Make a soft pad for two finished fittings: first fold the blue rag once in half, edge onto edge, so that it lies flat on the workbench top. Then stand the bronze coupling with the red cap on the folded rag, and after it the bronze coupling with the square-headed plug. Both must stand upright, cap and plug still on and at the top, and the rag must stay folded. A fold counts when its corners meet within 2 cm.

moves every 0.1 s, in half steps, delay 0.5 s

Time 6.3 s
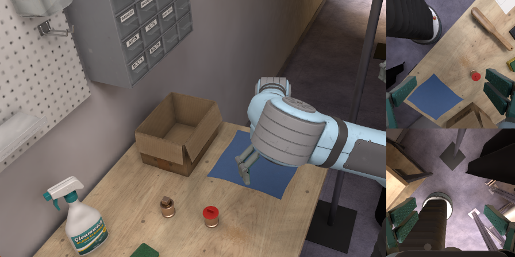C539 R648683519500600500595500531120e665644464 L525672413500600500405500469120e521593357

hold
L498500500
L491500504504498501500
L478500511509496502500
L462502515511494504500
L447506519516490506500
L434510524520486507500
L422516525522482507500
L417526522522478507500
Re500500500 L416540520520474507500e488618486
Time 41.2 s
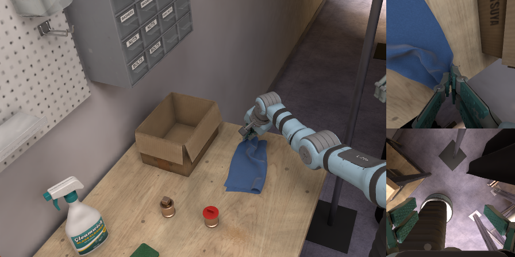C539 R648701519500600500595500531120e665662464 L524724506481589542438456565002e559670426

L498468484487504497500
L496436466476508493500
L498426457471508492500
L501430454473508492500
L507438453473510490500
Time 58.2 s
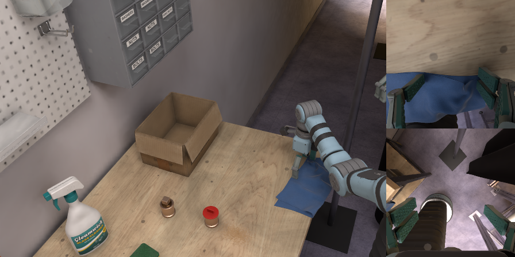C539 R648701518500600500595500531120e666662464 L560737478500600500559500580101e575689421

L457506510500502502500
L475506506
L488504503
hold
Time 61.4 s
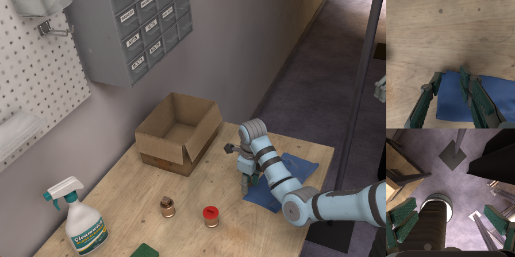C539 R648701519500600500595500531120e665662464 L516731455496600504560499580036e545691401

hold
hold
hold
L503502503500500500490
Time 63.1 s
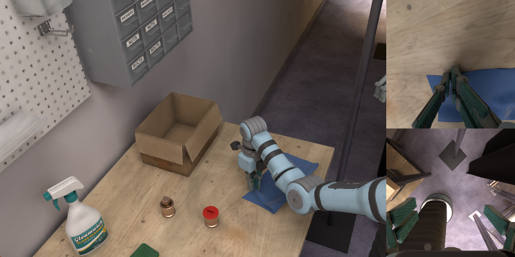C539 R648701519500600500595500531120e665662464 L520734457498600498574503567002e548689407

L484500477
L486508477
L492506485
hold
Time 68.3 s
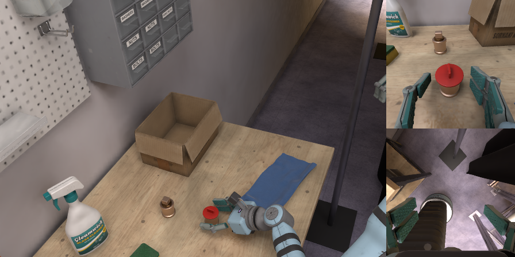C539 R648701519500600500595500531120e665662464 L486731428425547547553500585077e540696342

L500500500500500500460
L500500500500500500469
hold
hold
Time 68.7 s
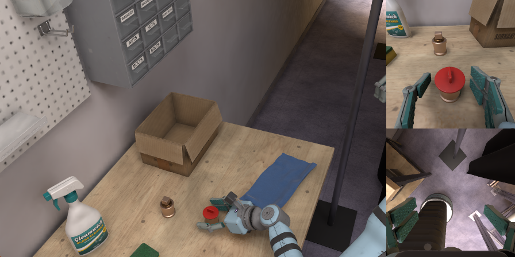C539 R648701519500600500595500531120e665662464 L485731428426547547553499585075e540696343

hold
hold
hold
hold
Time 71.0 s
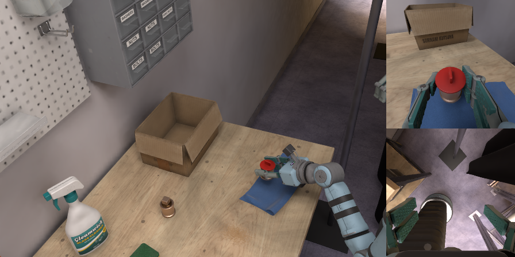C539 R648701519500600500595500531120e665662464 L535721465439547564573501569045e591715376

hold
hold
hold
L500504500
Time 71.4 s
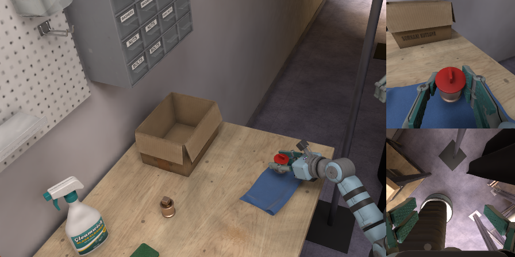C539 R648701519500600500595500531120e665662464 L544724472443547568577500564045e597714379

L500508500
L500510498
L501512498
L502512500
L502510500
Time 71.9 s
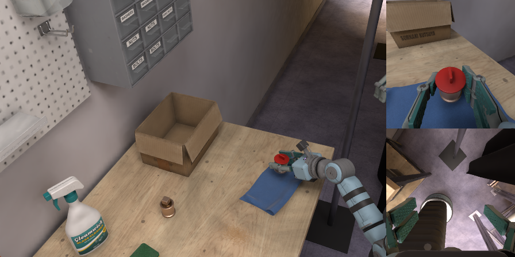C539 R648701519500600500595500531120e665662464 L544724472443547568577500564045e596714379

L500510498
L500510498
L500510500
L500508500
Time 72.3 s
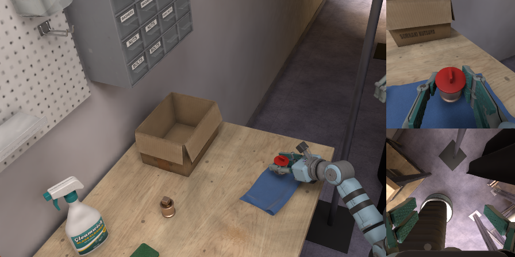C539 R648701519500600500595500531120e665662464 L543727472443546568577500564045e596715378

L501508498
L501508498
L500508500
L500498500
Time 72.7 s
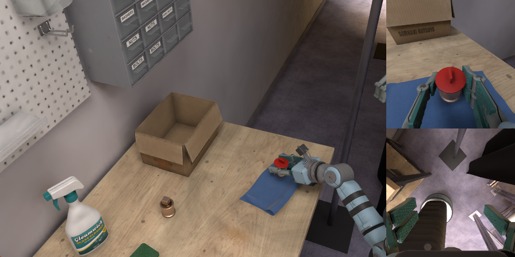C539 R648701519500600500595500531120e665662464 L543729472443547568577500564045e596715377

hold
hold
L500500500
hold
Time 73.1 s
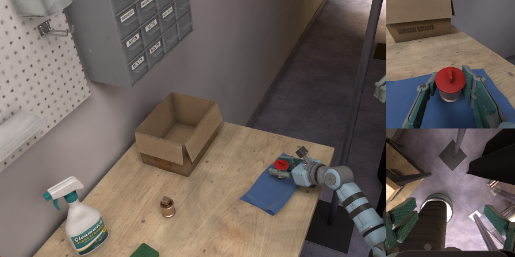C539 R648701519500600500595500531120e665662464 L544731472443546568577500564045e596715377

hold
L500500500500500500530
hold
hold
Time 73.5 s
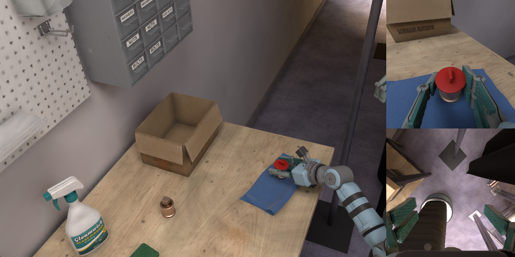C539 R648701519500600500595500531120e665662464 L543731472443547568577500564045e596715377

hold
hold
hold
hold
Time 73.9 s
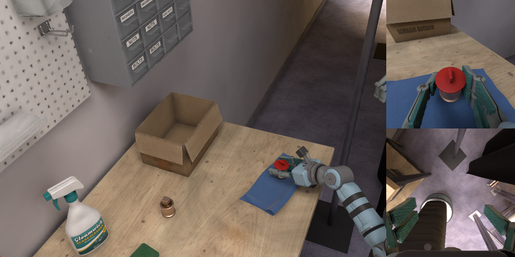C539 R648701519500600500595500531120e665662464 L544731472443547568577500564048e596715377

L503486495495502497500
L506470490492506494500
L511446487487506489500
L513426485480506484500
L510442491485504487500
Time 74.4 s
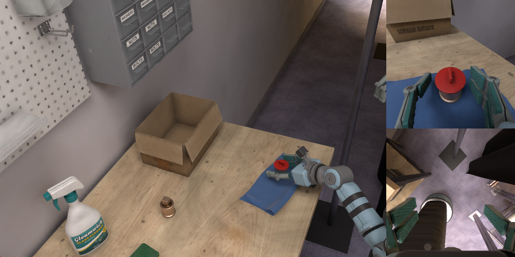C539 R648701519500600500595500531120e665662464 L544731472443547568577500564075e596715377

L504476499
L500496502498500499500
hold
hold
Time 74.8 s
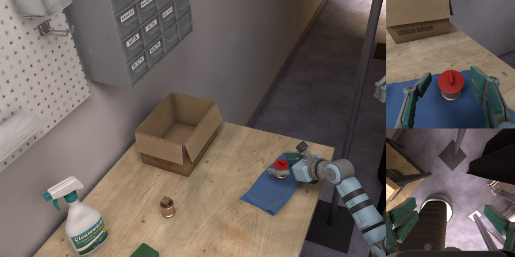C539 R648701519500600500595500531120e665662464 L545722469449555566579500561075e595714381

L503480462507496496500
L501466426513490493500
L478476415514486497500
L450496419513482501503
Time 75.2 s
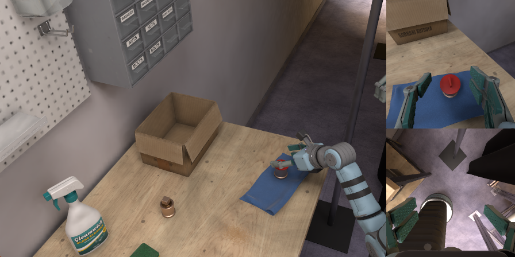C539 R648701519500600500595500531120e665662464 L546717469452561564580500560075e593713385

L428514433509482504500
L416526448508484506500
L409530462506486507500
L406530469504490507500
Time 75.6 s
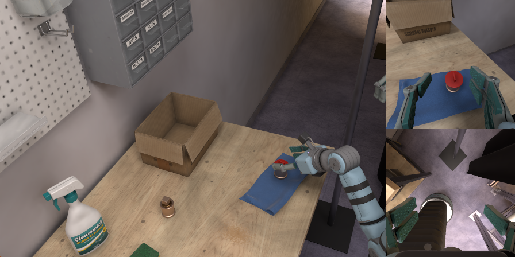C539 R648701519500600500595500531120e665662464 L546713459451558565577494563075e592716374

L405526473502490508500
L404522476500490508500
L403518480499492506500
L403514480499492506500
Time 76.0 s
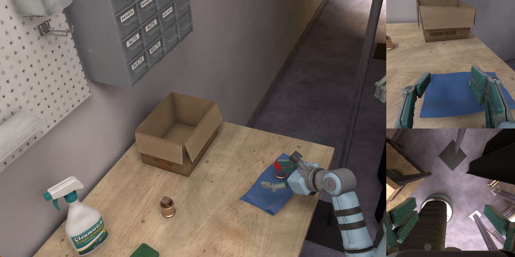C539 R648701519500600500595500531120e665662464 L531716446442552563570491571078e570714355

L400508479499490506500
L401502481499488506500
L400498479498486507500
L400494479498486507500
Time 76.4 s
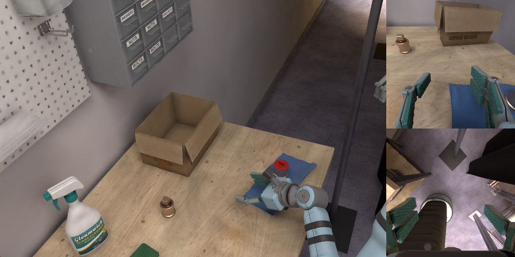C539 R648701519500600500595500531120e666662464 L510722441436548560566493575078e549704346

L405496480497486505500
L409498481497484503500
L424508485494486501500
L447514494494488499500
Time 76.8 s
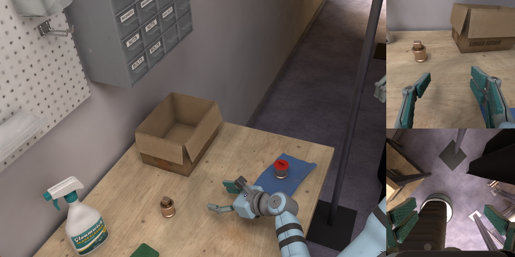C539 R648701519500600500595500531120e666662464 L488723437431545556561495579078e537694346

L473512498496492499500
hold
L500498498
hold
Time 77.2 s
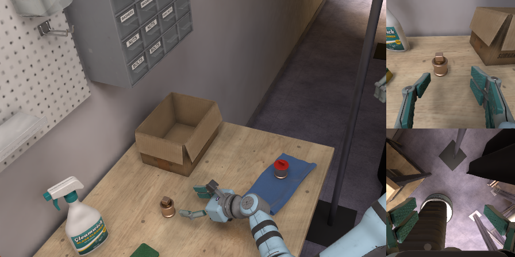C539 R648701519500600500595500531120e666662464 L468723433424545548553498585078e532691351

L496502501
L479512513
L460524524
L457524525
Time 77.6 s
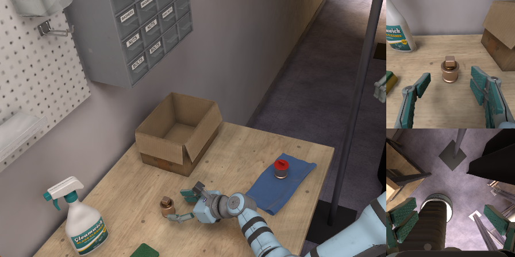C539 R648701519500600500595500531120e665662464 L463725433423547543549500587078e533692354

L464518521
L471510517
L478506511
L489502505
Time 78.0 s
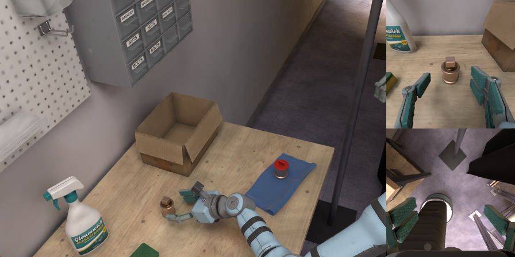C539 R648701518500600500595500531120e665662464 L460727435423546543549500587078e533694359

hold
L500500500
hold
hold
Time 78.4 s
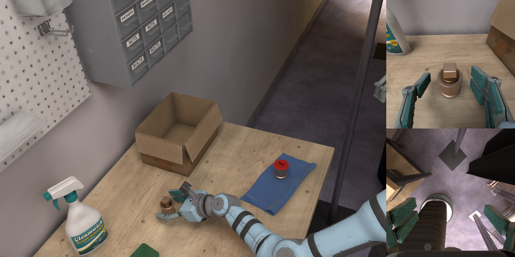C539 R648701519500600500595500531120e665662464 L452731439423547543549500587078e534694369

L500500500500500498460
L502500500500500498460
L502498500500500500460
L500498500498500500466
hold
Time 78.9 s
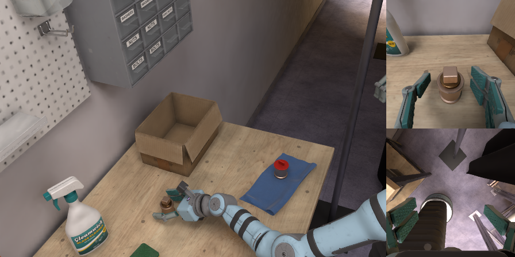C539 R648701519500600500595500531120e665662464 L451731439423546543549500587078e534694369

L500500500
hold
hold
L514480499500504500500
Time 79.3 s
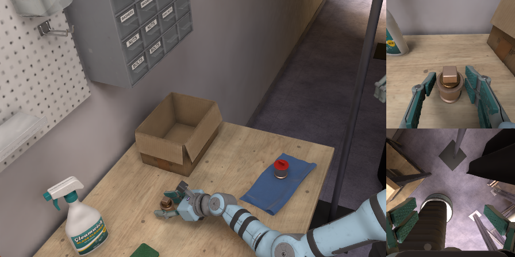C539 R648701519500600500595500531120e665662464 L451731440423547543549500587042e533694370

L533460500500508500500
L559454504502512500500
L580458510502514501500
L594466515500514502500
L597476520500512500500
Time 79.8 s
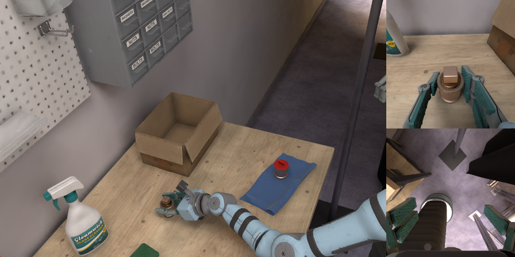C539 R648701519500600500595500531120e665662464 L452730440423547543550501587042e533693368

L598484522501512498500
L596490522501512498500
L600494521500510500500
L600498521500510500500
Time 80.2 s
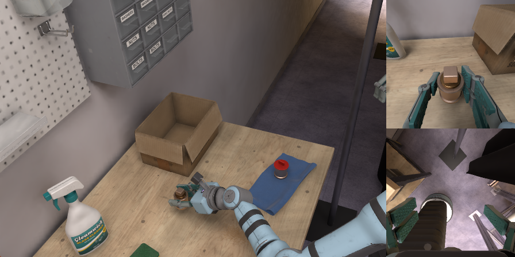C539 R648701518500600500595500531120e665662464 L468721441427546550557501582042e533693356

L602502521500512500500
L598506522502512500500
L600512521502512500500
L598516522502512500500
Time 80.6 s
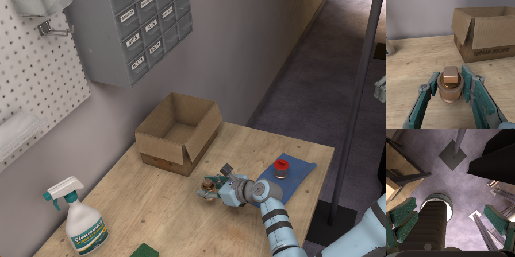C539 R648701519500600500595500531120e665662464 L489719445431547555563500578042e540699354

L585520521500512500500
L570524516500512498500
L550530511501514498500
L532530507502512500500
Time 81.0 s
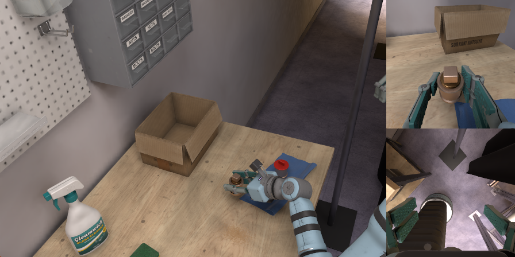C539 R648701519500600500595500531120e665662464 L510721449435547560568500573042e557710357

L517520502500508500500
hold
hold
hold
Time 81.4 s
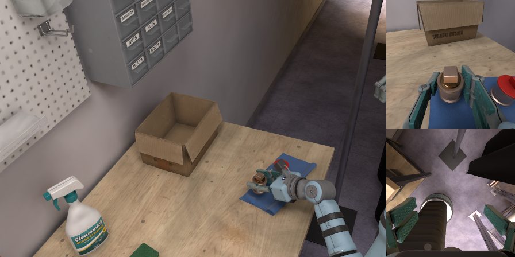C539 R648701519500600500595500531120e665662464 L526726453441547566574500567042e573715358

hold
hold
L500502500
L500506500
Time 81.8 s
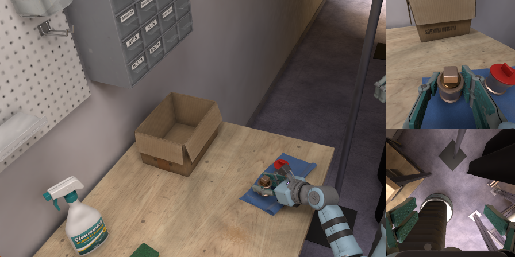C539 R648701519500600500595500531120e665662464 L528729453443547568577500564042e575715357

L502508500
L502508500
L501508498
L500508498
L500498500
hold
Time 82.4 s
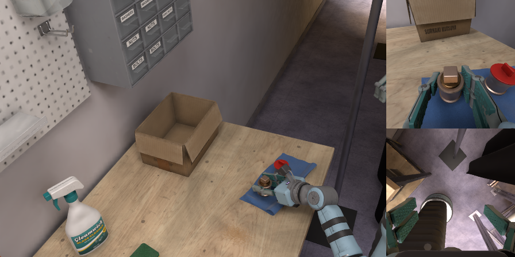C539 R648701519500600500595500531120e665662464 L528730453443547568576500564042e575715357

hold
L500500500
hold
hold
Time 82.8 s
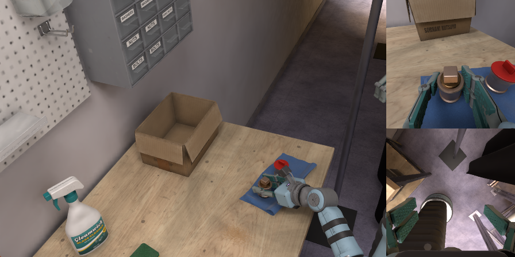C539 R648701519500600500595500531120e665662464 L528731453443546568576500564042e575715357

hold
L500498500500500500528
hold
hold
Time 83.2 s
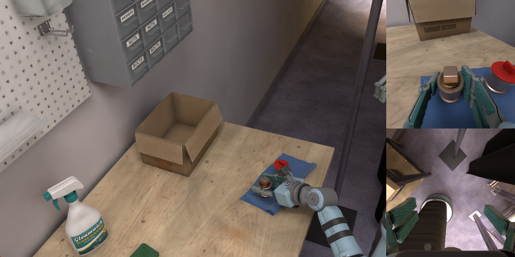C539 R648701519500600500595500531120e665662464 L528731453443547568576500564042e575715357

hold
hold
hold
L501498498
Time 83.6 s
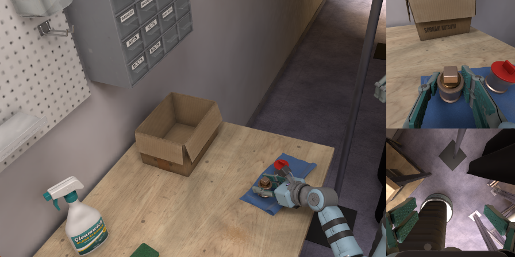C539 R648701519500600500595500531120e665662464 L528730453443547568576500564046e575715357

L509486487500500498500
L518470479497500497500
L524446472492500494500
L523426468489500490500
L505412468490494492500
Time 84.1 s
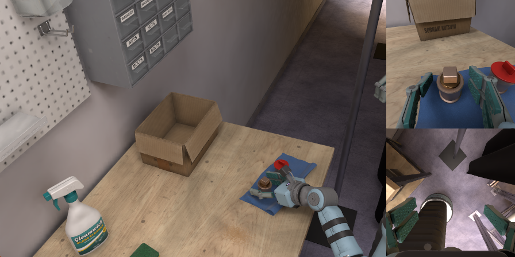C539 R648701519500600500595500531120e665662464 L528730453443547568576500564070e575715357

L483408471490488494500
L460416469493484496500
L445426466497482497500
L458456477498488499500
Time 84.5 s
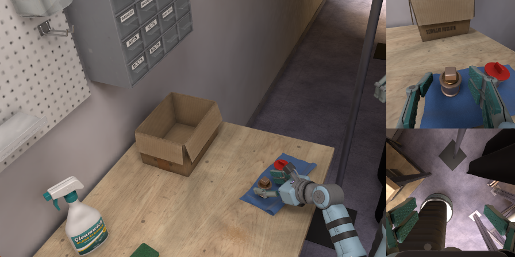C539 R648701519500600500595500531120e665662464 L532721448445551566577500564070e574715356

L481482490
hold
L502498500500498500500
hold
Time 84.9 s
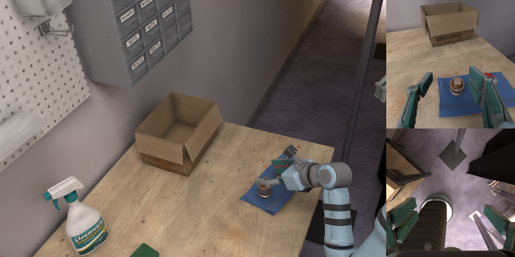C539 R648701519500600500595500531120e666662464 L527703441443557559571500570070e554709363

hold
hold
hold
hold
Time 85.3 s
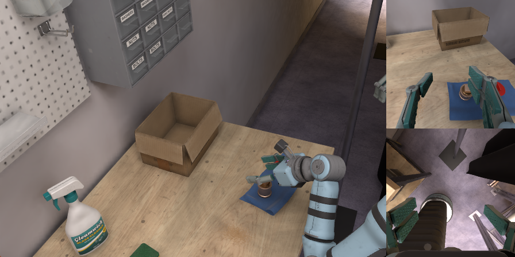C539 R648701519500600500595500531120e665662464 L523699439441558556569500573070e549706363

hold
hold
hold
hold
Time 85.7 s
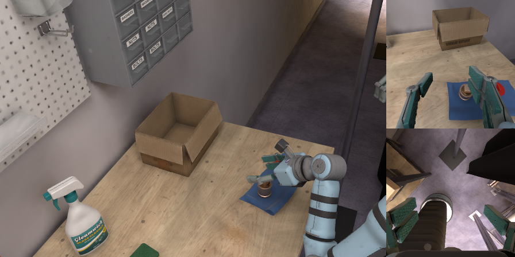C539 R648701519500600500595500531120e665662464 L523699439441558556568500573070e549706363

hold
hold
hold
hold
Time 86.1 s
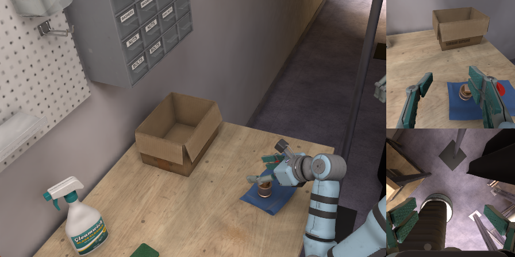C539 R648701519500600500595500531120e665662464 L524699439441558556568500573070e549706363

hold
hold
hold
hold
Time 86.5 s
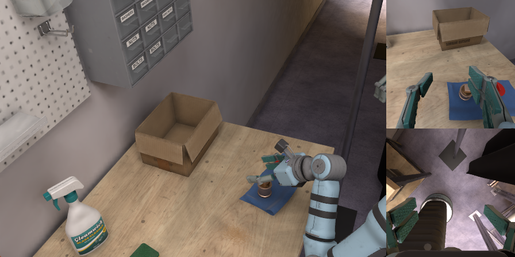C539 R648701519500600500595500531120e665662464 L524699439441558556568500573070e549706363

done
